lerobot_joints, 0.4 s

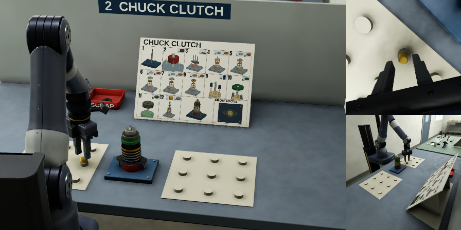R joints 1 31 102 1 46 38, 447 -4 44, 0 1 -100, -64 -77 -1, 34. Torso joints 491. Base. Camera -1091 -385 1012, 88 5 -47, 6 -100 0
{"j1.pos": 0.9, "j2.pos": 31.0, "j3.pos": 102.4, "j4.pos": 0.6, "j5.pos": 46.4, "j6.pos": 38.4, "grip.pos": 31, "t1.pos": 490.6, "forward.pos": 0.0, "left.pos": 0.0, "turn_left.pos": 0.0}

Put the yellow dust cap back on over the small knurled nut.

{"j1.pos": 0.9, "j2.pos": 33.5, "j3.pos": 103.1, "j4.pos": 0.6, "j5.pos": 43.2, "j6.pos": 38.4, "grip.pos": 31, "t1.pos": 490.6, "forward.pos": 0.0, "left.pos": -0.1, "turn_left.pos": 0.0}
